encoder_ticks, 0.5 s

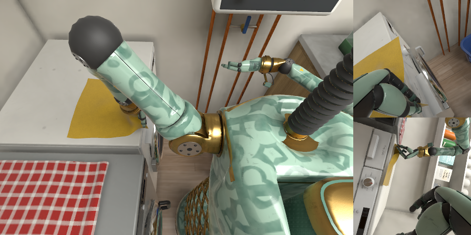R joints 54 36 120 86 136 38 48, 468 9 949, 64 64 -42, -52 77 38, 28, tips 13 11 104, 13 68 106, 5 37 62. L joints -10 146 133 138 -148 0 107, 234 324 879, -32 -16 -94, -92 -19 34, 0, tips 10 -34 105, 14 -44 106, 5 -37 53. Torso joints 663. Camera -115 217 1439, 56 -1 -83, 1 -100 2
2665,2458,3411,3026,3595,2482,2599,28,13,11,104,13,68,106,5,37,62,1937,3705,3567,3616,366,2043,3265,0,10,-34,105,14,-44,106,5,-37,53,663

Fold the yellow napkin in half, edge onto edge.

2665,2457,3411,3025,3595,2482,2599,29,13,11,104,13,68,105,5,37,62,1936,3704,3567,3616,366,2043,3265,32,13,-9,104,13,-70,105,5,-37,62,663
